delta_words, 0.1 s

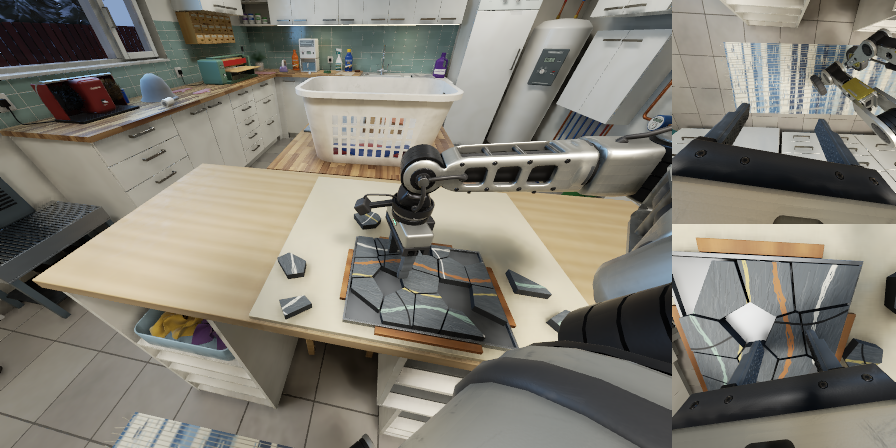R 132 366 317, 0 100 -1, -9 1 100, 60. L -420 296 -35, 0 100 1, 93 0 -36, 92. Base. Head -29 40. Camera 411, 0 64 77, 100 0 0

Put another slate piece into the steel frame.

R up 9 B500500500
